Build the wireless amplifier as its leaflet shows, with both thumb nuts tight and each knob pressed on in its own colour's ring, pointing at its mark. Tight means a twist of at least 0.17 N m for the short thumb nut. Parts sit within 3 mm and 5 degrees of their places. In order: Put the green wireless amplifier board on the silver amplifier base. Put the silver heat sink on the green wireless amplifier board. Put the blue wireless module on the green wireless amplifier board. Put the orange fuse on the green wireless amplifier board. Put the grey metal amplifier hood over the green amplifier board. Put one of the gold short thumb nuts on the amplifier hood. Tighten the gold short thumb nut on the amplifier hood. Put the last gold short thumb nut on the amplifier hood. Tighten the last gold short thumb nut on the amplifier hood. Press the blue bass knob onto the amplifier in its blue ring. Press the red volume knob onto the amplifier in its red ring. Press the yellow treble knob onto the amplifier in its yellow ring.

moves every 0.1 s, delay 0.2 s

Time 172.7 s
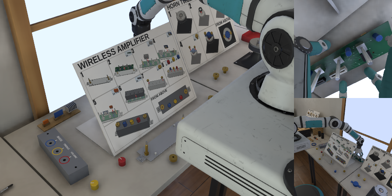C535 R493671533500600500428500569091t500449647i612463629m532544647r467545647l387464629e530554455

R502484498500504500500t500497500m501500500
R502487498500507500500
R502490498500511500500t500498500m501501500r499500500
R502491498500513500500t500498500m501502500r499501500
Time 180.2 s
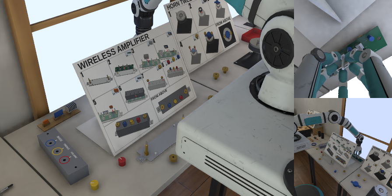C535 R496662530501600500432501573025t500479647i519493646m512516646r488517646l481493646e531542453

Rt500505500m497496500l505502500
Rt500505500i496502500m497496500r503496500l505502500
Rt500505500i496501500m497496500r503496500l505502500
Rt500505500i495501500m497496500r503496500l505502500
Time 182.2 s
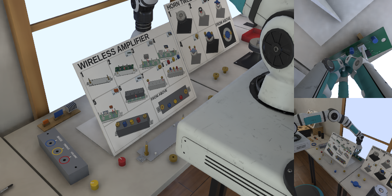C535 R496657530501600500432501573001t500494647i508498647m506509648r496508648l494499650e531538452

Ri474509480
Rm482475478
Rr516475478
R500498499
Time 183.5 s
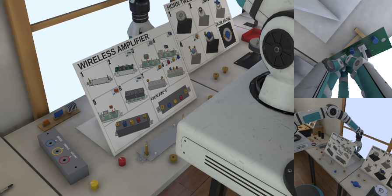C535 R495648529506600504444500583001t500494647i508499648m505509648r496508648l494499650e530530449

R495469492500501500500
R494466492
R495465492i475509481l535510474
R494465493
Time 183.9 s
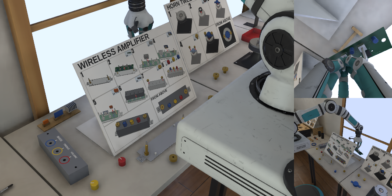C535 R493634526509599506449499586001t500494647i508499648m505509648r496508648l494500650e530522445

R494465492
R493465492
R492466491
R491468489
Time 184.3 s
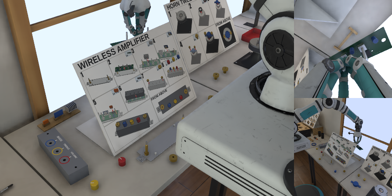C535 R490619523509599506449499586001t500494647i508499648m505509648r496508648l494500650e530513440

R490469487
R489470485i476510482r515476479l535511473
R489470485
R489470485
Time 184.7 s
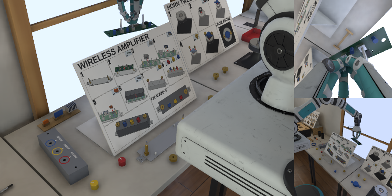C535 R486605518509599506449499586001t500494647i508499648m505509648r496508648l494500650e530506435

R491472483
R495476481499499500500
R500483477499498500500
R505490473500496500500
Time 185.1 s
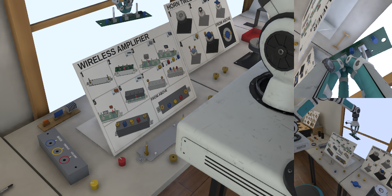C535 R481594512509599506449499586001t500495647i509499648m505509649r496508648l494500650e531500428

R510495470500495500500
R512497468500495500500t501520486i476509482m483475478l536511472
R513498467500495500500
R513498466499496500500
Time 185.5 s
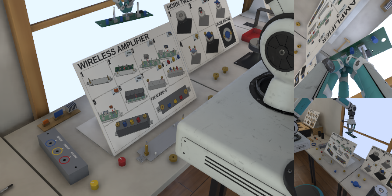C535 R483590501508599506445500583001t500495647i509499648m505509649r496508648l494500650e534491420

R514498467499496500500
R514498468500495500500
R513498467500495500500
R513499466499495500500
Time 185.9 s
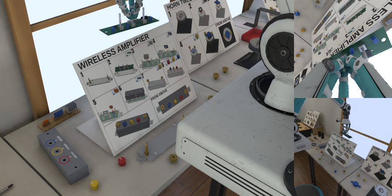C535 R489589484508599507438500579001t500495647i509499648m505509649r496508648l494500650e540483409

R515503468499496500500
R516507470500496500500
R516511472500497500500t501520486m484474478l537512471
R517514474499498500500
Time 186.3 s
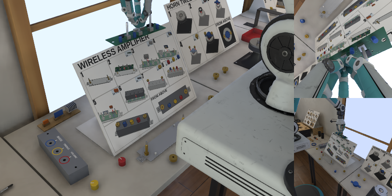C535 R494590471507599507433500575001t500495647i509499648m505509649r496508648l494500650e546477399

R517516475499498500500
R517517474500498500500
R518517474500498500500
R518516474500497500500
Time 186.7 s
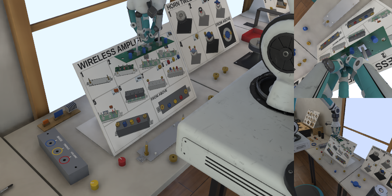C535 R501596460507599507430500572001t500495647i509499648m505509649r496508648l494500650e551474393

R517517475
R516518476499498500500t501520486i477509483
R515521479499498500500t501520486l537512470
R513523482t501520486
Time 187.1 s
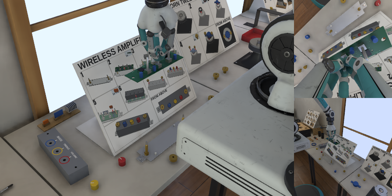C535 R509605447507599508427500569001t500495647i509499648m505509649r496508648l495500650e555473388

R511526486t501520486
R509530489t501520486
R508530491t501520486
R507526491t502520487
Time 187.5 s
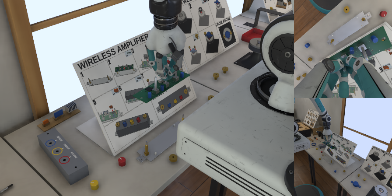C535 R513615440507599507427500568001t500495647i509499648m505509649r496508648l495500650e553473389

R506520493t502520487
R504514495t502520487i477510483
R503508497t502520486
R502503498t502520486
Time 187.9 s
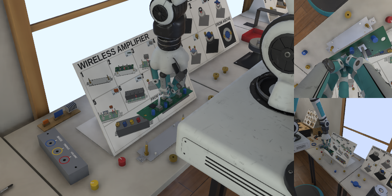C535 R516627436507600507427500568001t500495647i509499648m505510649r496508648l495500650e547476396

Rt502520486
Rt502520486i477509483l538512469
Rt502519487
Rt502519487r514476480
Rt502519487
R502500502t502520487
Rt502520487
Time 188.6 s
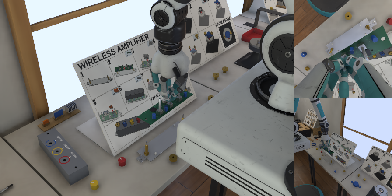C535 R516630435507600507427500568001t500495647i509500648m505510649r496508648l495500650e545477397

Rt502519487
Rt502520486
Rt502520486
Rt502519487
R501504500t502519487e500505499
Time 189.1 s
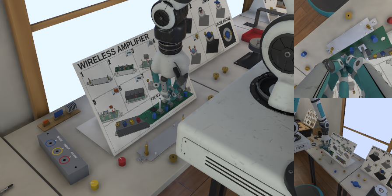C535 R517630436507600507427500568001t500495647i509500648m505510649r496508648l495500650e545477398

R501512500t502519487e500513499
R501519500t502519487e499519500
R501523500t502519487e498522502
R501523500t503519487e498522501
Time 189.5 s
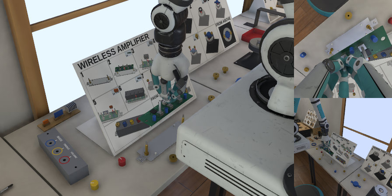C535 R517633436507600507427500568001t500495647i509500648m505510649r496508648l495500650e545480398

R501518500t503519487e502520498
R501510500t503519487e504513495
Rt503519487
Rt503519487
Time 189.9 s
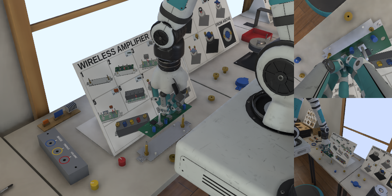C535 R516643436507600507427500568001t500495647i509500648m505510649r496508648l495500650e544489398

Rt503519487
Rt503519487l537512470
Rt503519487
R502500500t503519487
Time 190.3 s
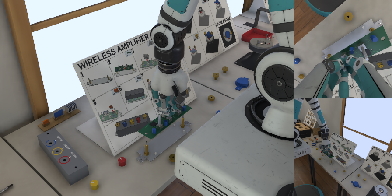C535 R517643436507600507427500568001t500495647i509500648m505510649r496508648l495500650e545491397

R502502500t503519487
R501505499501500501500t503519487
R501507499t503519487
R502509499501500501500t503519487
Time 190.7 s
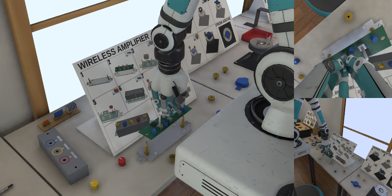C535 R517644436507600507427500568001t500495647i509500648m505510649r496508648l495500650e545491398

R503510499501500502500t503519486m484473477
R503508499501500502500t503519486
R502505500t503519486
R501503500t503519487
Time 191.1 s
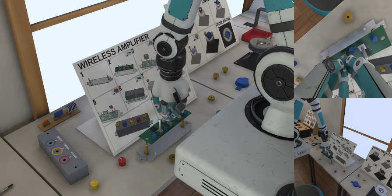C535 R517649435505600509427497568001t500495647i509499648m505510649r496508648l495500650e542492401

Rt503519487
R501500500t503519487
Rt503519487
Rt503519487
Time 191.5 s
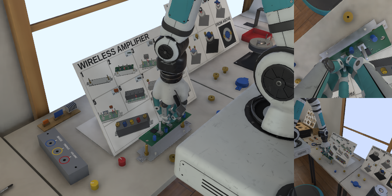C535 R517650436504599509427497568001t500495647i509499648m506510649r496508648l495500650e541493402

R501499500500501500500t503519487
R501500500499501501500t503519487
R500501501498501501500t503519487
R501501501499501500500t504519487
R501502500t504519487
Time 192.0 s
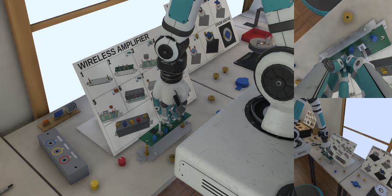C535 R517651436504600508427497569001t500495647i509499648m506510649r496508648l495500650e541494403

R501503500t504519487l537511471
R501503500t504519487
R501503500t504519487
R501503500t504519487m483473477l536512471
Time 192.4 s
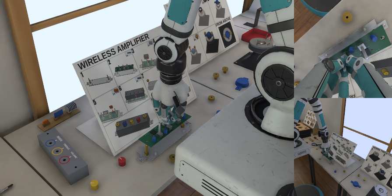C535 R517652436504600508428498569001t500495647i509499648m506510649r496508648l495500650e540494404

R501503500t504519487
R501503500t504519487
R501503500t504519487
R501502500t504519487
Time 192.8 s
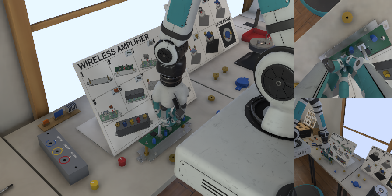C535 R517653436504600508428498569001t500495647i510499648m506510649r496508648l495500650e538495405

R501502500t504519487
R502502500t504519487
R502503500t504519487l536511471
R501504499t504519487r514477480
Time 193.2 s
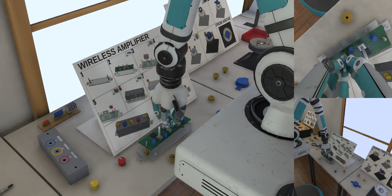C535 R517655436504600508428498569001t500495647i510499648m506510649r496508648l495500650e537496407

R501504499t504519488i477509484
R501502500t504519488
R501500500t504519488r514477481
Rt504519487i476509482
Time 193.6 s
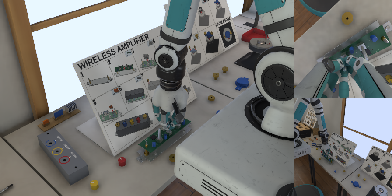C535 R517657436504600508428498569001t500495647i510499648m506509649r497508647l495500650e536498408

Rt505519487
Rt505519487l536511472
R501500500t505519487
R501502500t505519487i476509483
R501504500t505519487
R501506500t505519487
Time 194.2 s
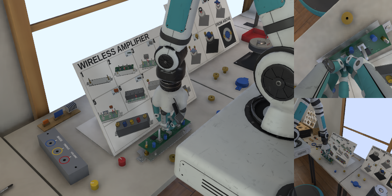C535 R517658436504600508428498569001t500495647i510499648m506510649r496508648l495500650e536498408

R501506500t505519487i476509482
R501505500t505519487
R501505500t505519487
R501505500t505519487r514478481l535511472
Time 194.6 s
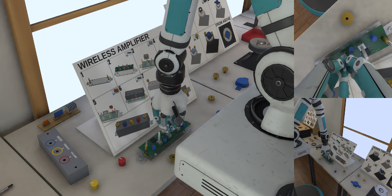C535 R517660436504600508428498569001t500495647i510499648m506510649r496508648l495500650e534500411

R501503500t505519487
R502502500t505519487
R502502500t505519487
R501501500t505519487i476509483
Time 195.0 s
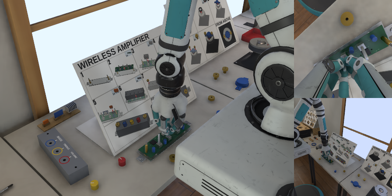C535 R517663436504600508428498569001t500495647i510499648m506510649r496508648l495500650e532501412

Rt505519487i477508484r514478482
Rt505519487i476509483
Rt505519487
Rt505519487
Rt505519487
Rt503511494i486505492m490484489r508487491l521507487
Rt500501499i499501499m499498499r501499499l502501499
Rt500499500i501500500m500501500r500501500l499500500
Rl499500498
Rt500500499m500500499r500500499l495498499
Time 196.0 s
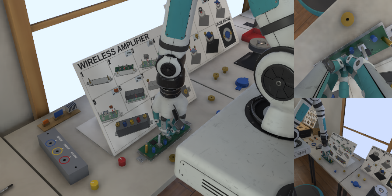C535 R517663436504600508428498569003t500494648i511499648m506510649r496509648l493500650e532502413

Rt500499499i501500499m501500499r500500499l499499497
R501500500t500496499i504499499m503503499r498503499l497499498
Rt500491499i507497498m504505498r496504499l495497498
Rt500489500i508495499m505506499r494506500l492496499
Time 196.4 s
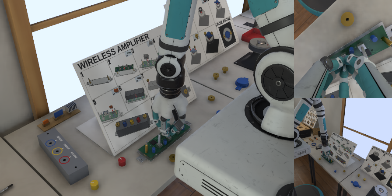C535 R517663436504600508428498569006t500492647i512499648m507511649r495510648l490499648e532502413

Ri505496500m503503499r494505500
Ri502498500r497502500
Rt500499500
Rm500499500l499499500
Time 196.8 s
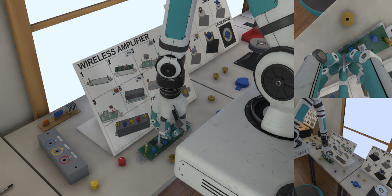C535 R517663436504600508428498569022t500481647i519494647m511516647r490516647l484495647e531502413

hold
R501498500t500499500i501499500m501500500r499501500l498499500
R501495500
R501492499t500497500i503499500m502502500r498502500l497499500
R501488499m501503500r498502500l497499500
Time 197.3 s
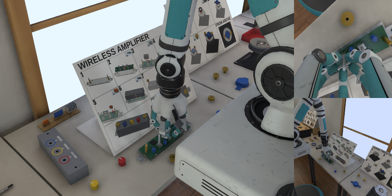C535 R517663436504600508428498569022t500481647i518494646m511515647r489516647l482494647e532502413

R499486500500501500500t500498500m501503500r498502500
R497485500498504501500t500497500i503499500m502503500r498503500l496499500
R495485499497506502500l498499500
R493485499497507502500t500495500i505498500m503504500r497504500l496498500
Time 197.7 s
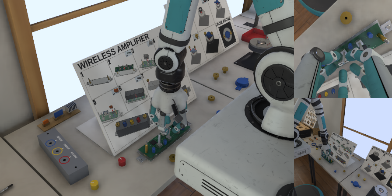C535 R517658436504600508428497570028t500478647i521493646m513518647r487518647l479493647e535499409

R493487499497507502500t500498500i502499500m501502500r499502500l498499500
R494489500497507502500t500496500i504499500m503504500r497504500l496499500
R496491500497505501500t500498500m501502500r499502500
R497492500498504501500t500497500i503499500m502503500r498503500l497499500
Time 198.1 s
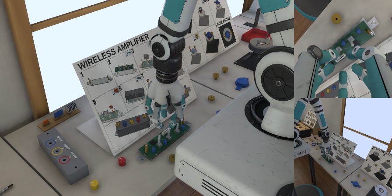C535 R513652435501600502437499577037t500473647i525492646m515521647r485521647l475492647e539495405

R498495500
R500498500m501501500r499501500
hold
hold
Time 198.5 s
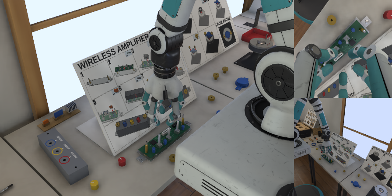C535 R511649435501600500441500581043t500471647i528491646m517524647r483524647l472491647e540494404

Rt500497501i504499502m501502501r498502501l496499501
Rt500484504i523493505m509512504r491512504l482494505
Rt500463505i551483502m522530505r478530505l446483501
Rt500453501i571477487m529540501r473538501l427476486
Rt500457496i561480480m527536496r474536496l438480479
Ri531490485m517523494r483523494
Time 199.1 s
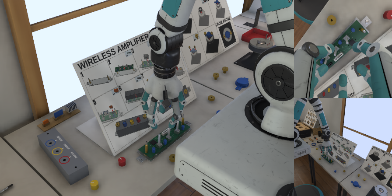C535 R511649435501600500441500581074t500453651i550484652m526536651r474536651l452484652e540494404

Rt500488496i513496491r491512496l484495489
Ri508497493l492497494
hold
R500497500t500502500m499499500r501499500
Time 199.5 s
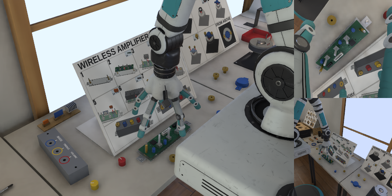C535 R511649435501600500441500581158t500411647i606466635m552571647r448571647l391465632e540494404

R497492501
R493485501500499500500t500504500i501500499m498498500r502498500
R488477501500498500500t500505500m497497500r502497500
R485471502500498500500t500505500m496495500r504494500
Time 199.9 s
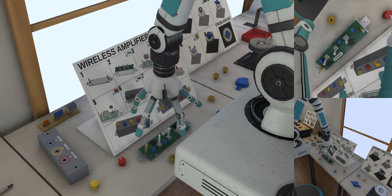C535 R511648435501600500441500581158t500412647i612463630m552571647r448571647l388463630e541493403

R483467503500498500500t500504500m498497500r502497500
R481464504500497500500t500505500m497496499r503496499l499500499
R481463504499497500500t500508500m496494499r504495499
R481464504499498500500t500509500m495492500r505492500
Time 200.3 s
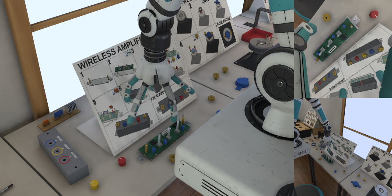C535 R504636436501600500438500579148t500418647i613463629m548567647r452566647l388463630e546490395

R479465504500498500500t500508500m494492500r506492500
R477467506500497501500t500506500m494491500r506491500
R475470509500497501500t500505500m493491500r507491500
R473474512500497500500t500506500m493491500r507491500
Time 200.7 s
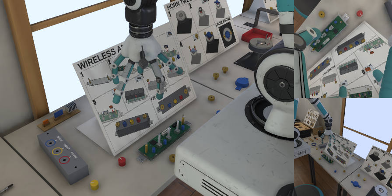C535 R496621438501600500436501577132t500426647i613463629m544560647r456560647l389464631e550488389

R470478514500497500500t500507500m497496500r506492500
R468479515499497500500t500508500m497496500r503496500
R468480515499497500500t500508500m497496500r503496500
R468481516500497500500t500508500m495493500r504495500
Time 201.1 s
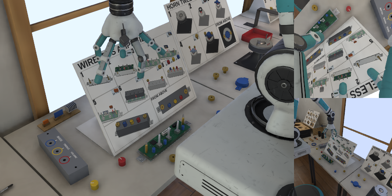C535 R482608443501600500432500573107t500435647i613463629m535549647r465548647l389464631e548488390

R468484517501497501500t500508500m494492500r506492500
R468489518500498501500t500509500m494491500r507491500
R468494521499499501500t500510500m493491500r507491500
R468499523499500502500t500510500m493490500r506491500
